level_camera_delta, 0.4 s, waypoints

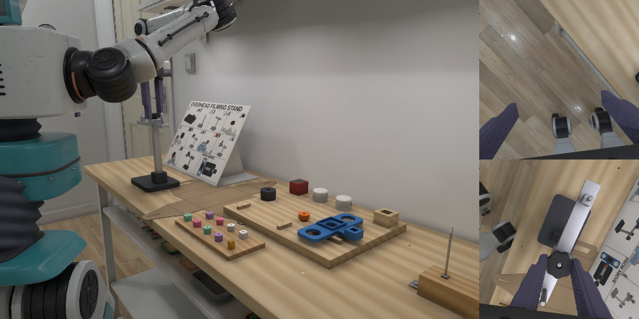R -276 111 1124, 2 100 0, 62 -1 79, 36. L -632 113 1202, 0 100 0, 100 0 6, 128. Base. Camera 359, 0 23 97, 100 1 0

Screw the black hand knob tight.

R499501501502601501464 L500500500 B500500500
